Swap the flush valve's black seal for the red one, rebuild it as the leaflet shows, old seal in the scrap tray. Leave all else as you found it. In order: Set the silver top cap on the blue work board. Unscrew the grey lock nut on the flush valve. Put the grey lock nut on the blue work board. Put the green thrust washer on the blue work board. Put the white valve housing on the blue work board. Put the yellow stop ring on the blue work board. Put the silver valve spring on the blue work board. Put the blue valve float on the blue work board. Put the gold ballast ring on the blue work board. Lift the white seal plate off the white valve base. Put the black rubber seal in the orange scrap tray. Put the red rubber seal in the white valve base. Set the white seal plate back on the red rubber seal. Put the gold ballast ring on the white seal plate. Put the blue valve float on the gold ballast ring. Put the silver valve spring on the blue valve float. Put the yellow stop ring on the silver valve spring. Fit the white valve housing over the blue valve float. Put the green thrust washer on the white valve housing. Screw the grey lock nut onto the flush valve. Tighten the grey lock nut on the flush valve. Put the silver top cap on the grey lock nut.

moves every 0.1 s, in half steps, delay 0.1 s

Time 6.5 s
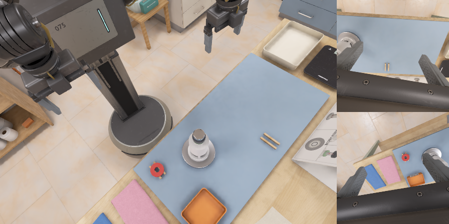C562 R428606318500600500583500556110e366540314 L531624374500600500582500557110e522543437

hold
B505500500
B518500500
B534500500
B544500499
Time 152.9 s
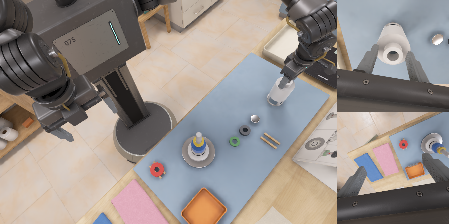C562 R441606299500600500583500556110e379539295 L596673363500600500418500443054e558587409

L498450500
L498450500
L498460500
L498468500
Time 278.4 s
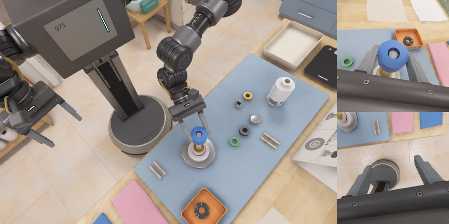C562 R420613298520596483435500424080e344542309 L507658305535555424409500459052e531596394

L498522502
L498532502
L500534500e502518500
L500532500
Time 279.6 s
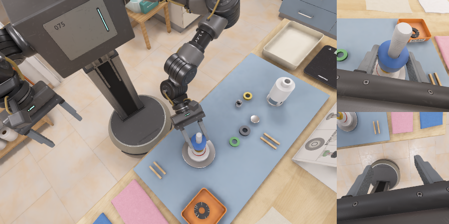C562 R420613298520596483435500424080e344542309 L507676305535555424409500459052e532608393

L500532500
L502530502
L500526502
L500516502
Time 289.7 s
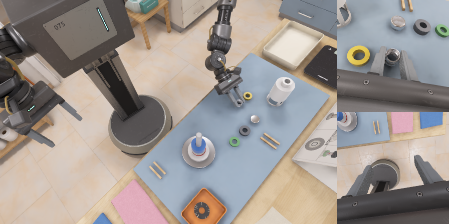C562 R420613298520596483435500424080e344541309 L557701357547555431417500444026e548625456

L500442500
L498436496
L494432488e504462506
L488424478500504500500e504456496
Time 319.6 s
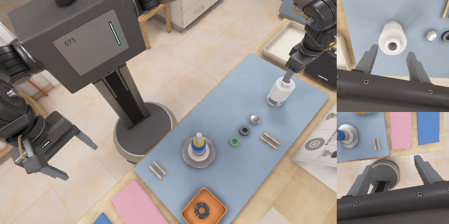C562 R434613279520596483435500424080e357541289 L596665362500600500418500443057e558585410

L498530502
L500520498
hold
hold
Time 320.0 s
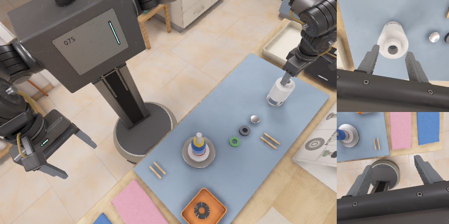C562 R434613279520596483435500424080e357541289 L596669362500600500418500443052e559587409

hold
hold
hold
hold
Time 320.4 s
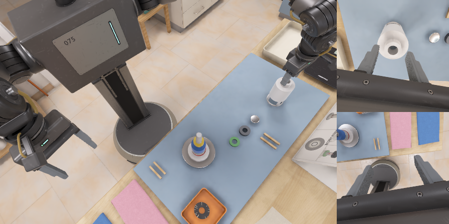C562 R433613279520596483435500424080e357541289 L596669363500600500418500443052e559587409

hold
hold
L500508502500500500503
L498518502500500500497
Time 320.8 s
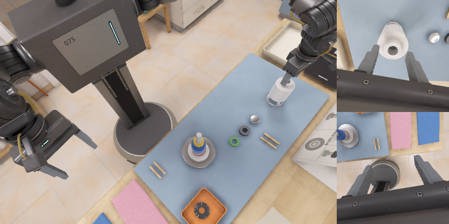C562 R434613279520596483435500424080e357541289 L596669363500600500418500443055e559587409

L498524500
L500524498500500500493
L500524500
L500522502
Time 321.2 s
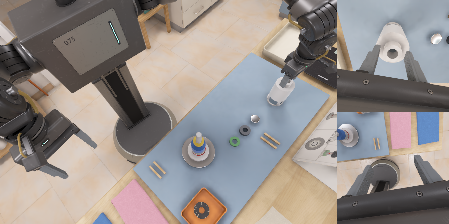C562 R434613279520596483435500424080e357541289 L596674363500600500418500443048e559590409

L500512502
hold
hold
L500500500500500500493
hold
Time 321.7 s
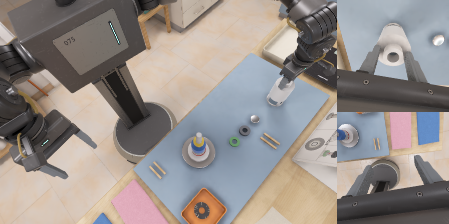C562 R433613279520596483435500424080e357541289 L596676363500600500418500443048e559591410

L500500500500500500493
L498500500500500500493
hold
L500498500500500500493
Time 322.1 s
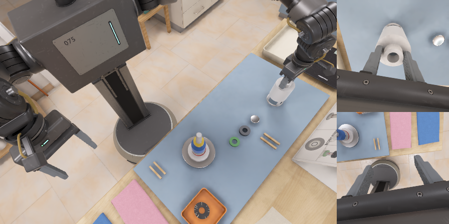C562 R434613279520596483435500424080e357541289 L596676363500600500418500443035e559591410

L500498500500500500493
hold
L498500500500500500493
hold
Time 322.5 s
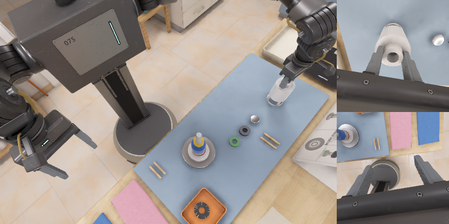C562 R434613279520596483435500424080e357541289 L596676363500600500418500443035e559591410

hold
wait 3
L500482500
L500464500
L500440500
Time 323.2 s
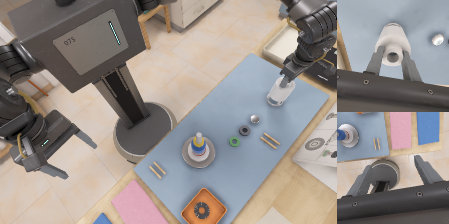C562 R434613279520596483435500424080e357541289 L596673363500600500418500443035e559589410

L498424500
L490414496e484448498
L482414490e480440494
L468416482e474432492
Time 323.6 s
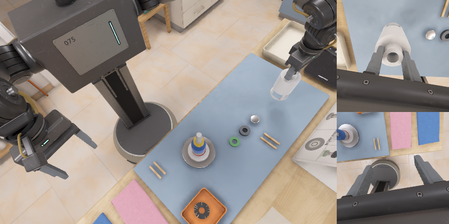C562 R434613279520596483435500424080e357541289 L594658362500600500418500443035e556580409

L454422476e472434492
L442430467e470438492
L432434459e470442488
L428440457e470448484
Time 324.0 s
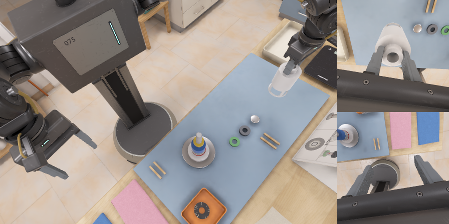C562 R433613279520596483435500424080e357541289 L584644356500600500418500443035e551568408

L426444455e464448482
L426448457e464452482
L422448455e460452480
L418450453e460452476
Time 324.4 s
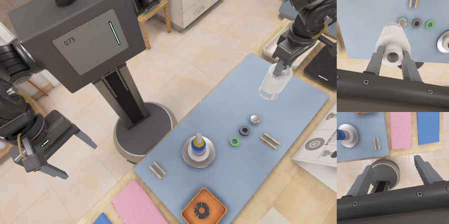C562 R434613279520596483435500424080e357541289 L570633347500600500418500443035e544558404

L416456453e460460474
L418460451e464468472
L420466451e460470468
L424470451e456468466
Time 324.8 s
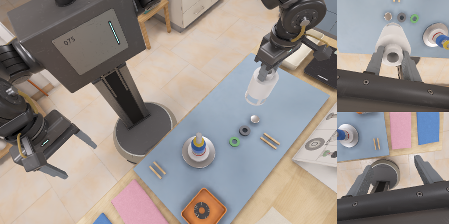C562 R433613279520596483435500424080e357541289 L554625338500600500418500443035e537551398

L426476451e458476466
L426482453e464484466
L424486453e466490464
L424490453e466494462
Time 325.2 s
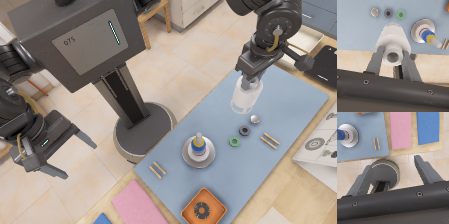C562 R433613279520596483435500424080e357541289 L540622328500600500418500443035e529547391

L426492453e464496460
L422490451
L422488453e452488460
L424488453e446484461
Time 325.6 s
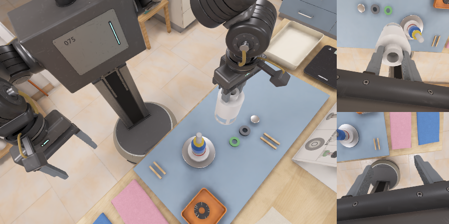C562 R434613279520596483435500424080e357541289 L525620319500600500418500443035e521546382

L426488453e446488461
L430490455e448496459
L434492457
L450504466
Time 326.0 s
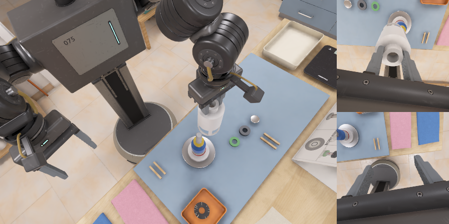C562 R433613279520596483435500424080e357541289 L511618310500600500418500443035e511544374

L468516478
L484528490
L494532498
L500536502
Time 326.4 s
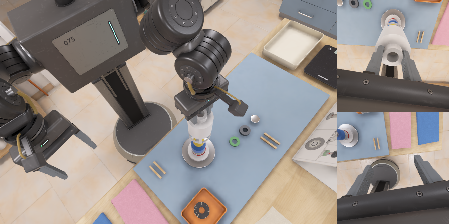C562 R433613279520596483435500424080e357541289 L507622307500600500418500443035e510547371

L500538502
L500538500
L500540500
L500540502
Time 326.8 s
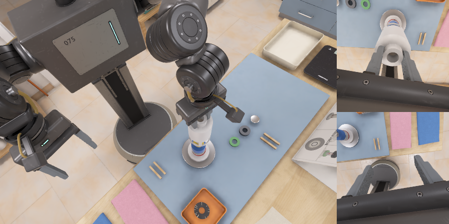C562 R433613279520596483435500424080e357541289 L507630307500600500418500443035e514551370

L500540502
L500538502
L500538500
L500538500
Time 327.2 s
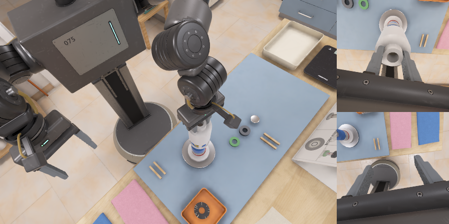C562 R434613279520596483435500424080e357541289 L507638307500600500418500443035e517555368

L500538500
L498536500
L500530498
L500518500
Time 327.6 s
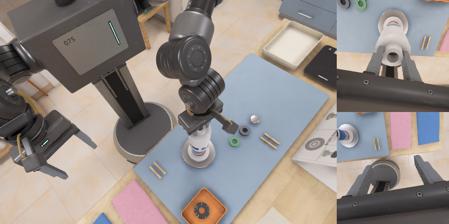C562 R433613279520596483435500424080e357541289 L507645307500600500418500443035e519559367

hold
hold
L498498500
hold
L500502500
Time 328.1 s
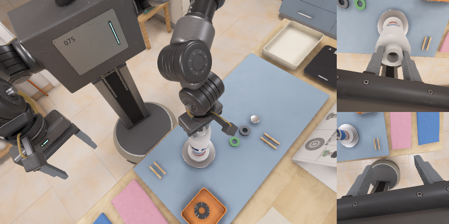C562 R433613279520596483435500424080e357541289 L507646307500600500418500443035e520560366

L500506502
L500510502
L498512502
L498512500
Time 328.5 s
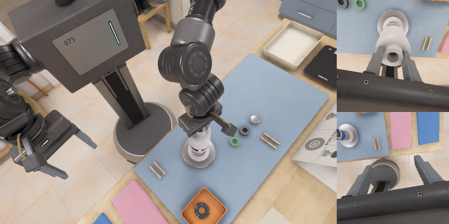C562 R433613279520596483435500424080e357541289 L507648307500600500418500443035e520561366

L498512500
L500510500
L500510502
L500510502
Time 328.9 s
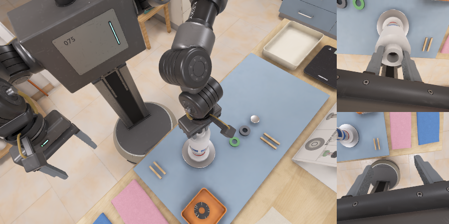C562 R433613279520596483435500424080e357541289 L507650307500600500418500443035e521562366

L500512502
L500512500
L500510500
L500510500
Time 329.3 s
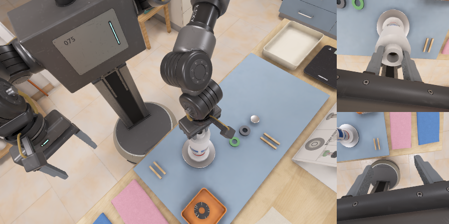C562 R433613279520596483435500424080e357541289 L507652307500600500418500443035e522564365

L500510500
L500512500
L498512500
L498512500
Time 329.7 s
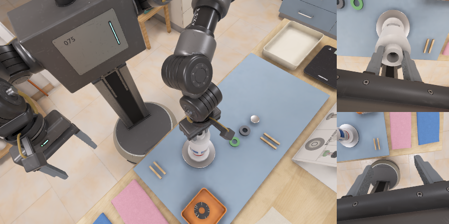C562 R433613279520596483435500424080e357541289 L507655307500600500418500443035e522565365

L498512500
L500512500
L500512500
L502512500
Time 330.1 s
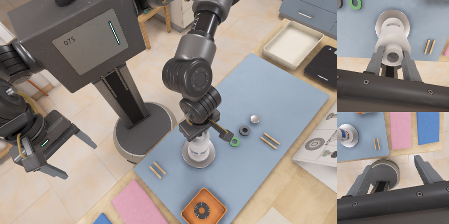C562 R433613279520596483435500424080e357541289 L506657307500600500418500443035e522567364

L502512500
L502508500
L500504502
hold
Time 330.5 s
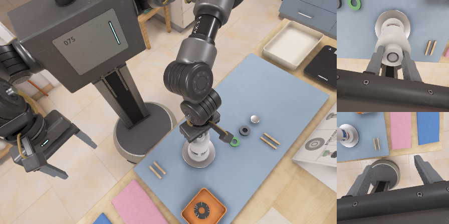C562 R433613279520596483435500424080e357541289 L507659307500600500418500443035e523568363

hold
hold
L500502500
L500506500
L500508500
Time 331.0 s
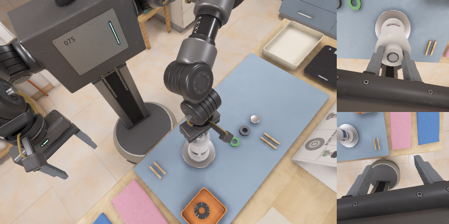C562 R433613279520596483435500424080e357541289 L507660307500600500418500443035e523568363

L500510500
L500510500
L500512502
L500512502
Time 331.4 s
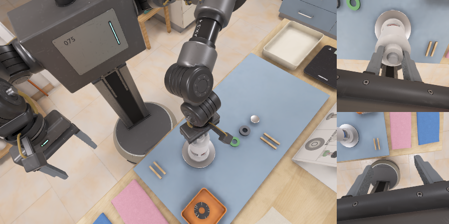C562 R433613279520596483435500424080e357541289 L507662307500600500418500443035e523570363

L500512502
L500510500
L500508500
L500510500
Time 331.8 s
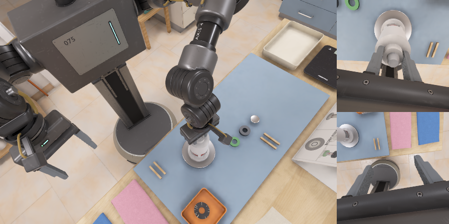C562 R433613279520596483435500424080e357541289 L507664307500600500418500443035e524571362

L500512500
L500512502
L500510502
L500510502
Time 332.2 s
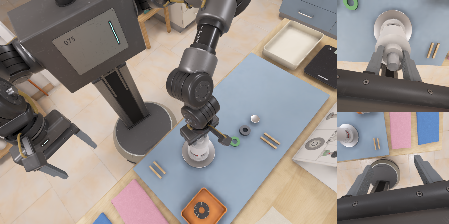C562 R433613279520596483435500424080e357541289 L507667307500600500418500443035e524573362

L500508500
L500506500
L500504500
L500504500
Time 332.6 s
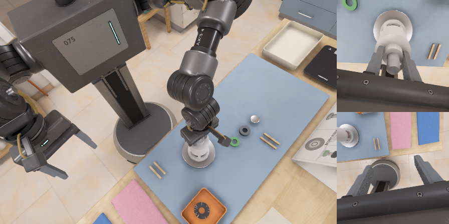C562 R433613279520596483435500424080e357541289 L507668307500600500418500443035e524574362

L498504500
L498506500
hold
L500500500
hold
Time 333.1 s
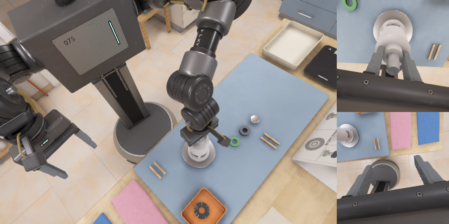C562 R433613279520596483435500424080e357541289 L507668307500600500418500443035e524574361

hold
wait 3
L500498500
L500498500500500500517
hold
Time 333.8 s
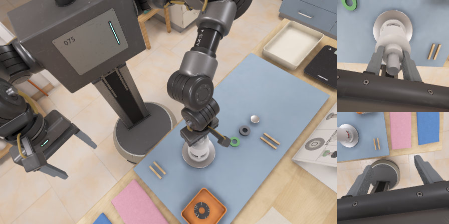C562 R433613279520596483435500424080e357541289 L507668307500600500418500443035e524574361

hold
hold
hold
hold
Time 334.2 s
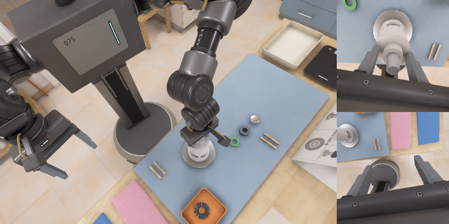C562 R433613279520596483435500424080e357541289 L507668307500600500418500443052e524574361

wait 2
L500484500
L500468500
L500454500
L498448502
L496444500
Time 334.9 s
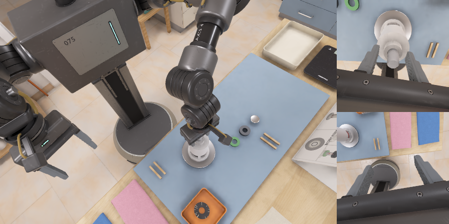C562 R433613279520596483435500424080e357541289 L507662307500600500418500443052e523569363

L498444500500500500505
L508446502
L522452506
L548470516500500500497
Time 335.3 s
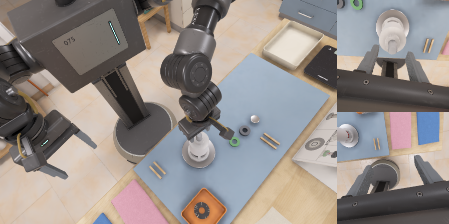C562 R433613279520596483435500424080e357541289 L507651307500600500418500443057e522563366

L572490525
L592502531
L598506531
L594514529e534504532
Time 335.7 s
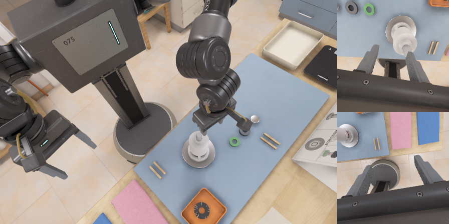C562 R433613279520596483435500424080e357541289 L521649312500600500418500443054e529563373

L584526525e534514524
L568548517e538540512
L556572511e540560502
L542588502
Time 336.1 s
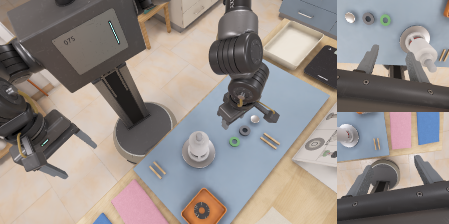C562 R433613279520596483435500424080e357541289 L536655316500600500418500443054e536570376

L532590496e524568488
L522592498e522574488
L514588500
L508582500
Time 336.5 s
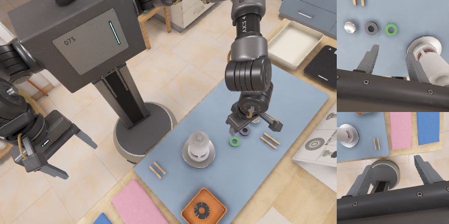C562 R434613279520596483435500424080e357542289 L542673316500600500418500443054e541583374

L508572500
L506570500
L504570498
L502572498e506558492
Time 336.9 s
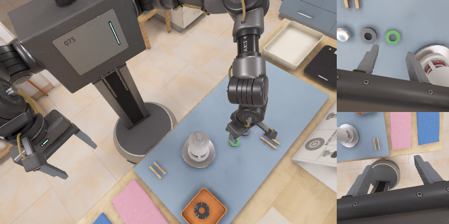C562 R433613279520596483435500424080e357542289 L544688316500600500418500443054e542593372

L502568498e506560494
L502558500
L500542500
L498522500
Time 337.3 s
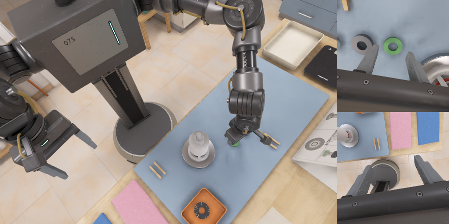C562 R434613279520596483435500424080e357541289 L544700316500600500418500443054e542602370

L498508500
hold
L500500500
hold
L500504500500500500503
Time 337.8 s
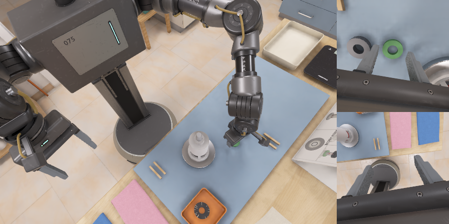C562 R433613279520596483435500424080e357541289 L544702316500600500418500443054e542603370

L500512502
L498518502
L500518502500500500495
L500514500
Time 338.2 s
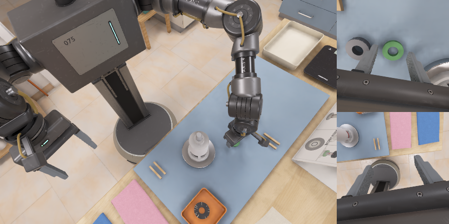C562 R433613279520596483435500424080e357541289 L544705316500600500418500443057e542605370

L500510500
hold
hold
L500500500
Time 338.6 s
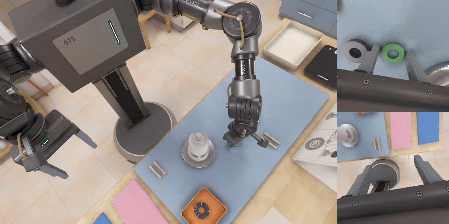C562 R433613279520596483435500424080e357541289 L544706316500600500418500443052e542606370

L500500500500500500495
hold
L500500500500500500495
hold
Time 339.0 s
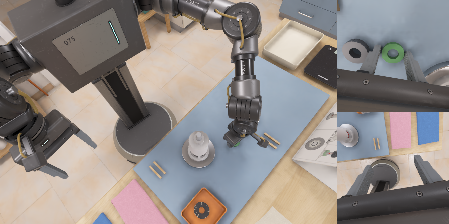C562 R433613279520596483435500424080e357541289 L544706316500600500418500443043e542606369

L500500502500500500495
hold
L500500500500500500495
hold
L498500500500500500495
hold
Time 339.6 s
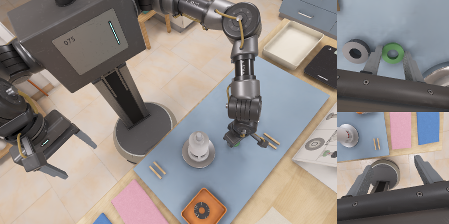C562 R433613279520596483435500424080e357541289 L544706316500600500418500443040e542606369

hold
hold
L502484500
L502466500
L502440500
